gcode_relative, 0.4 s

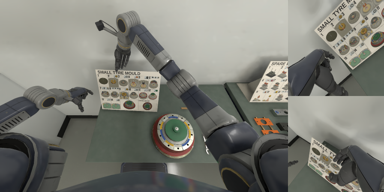R 549 152 332, -41 29 -86, 91 15 -38, 34, tips 15 23 124, 21 72 125, 4 72 125, -12 73 121, -28 75 109. L 414 337 193, 0 0 -100, -98 17 0, 72, tips 15 12 123, 15 -105 123, 6 -44 74, -10 -40 66, -21 -39 60. Base. Head 0 56. Camera 105 3 706, 56 0 -83, 0 -100 0

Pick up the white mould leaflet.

T1 G91 G1 X61.8 Y-40.5 Z-11.6 A6.0 B8.4 C-13.7 S36.0
T2 G91 G1 X0.0 Y0.0 Z0.0 A0.0 B0.0 C0.0 S72.2
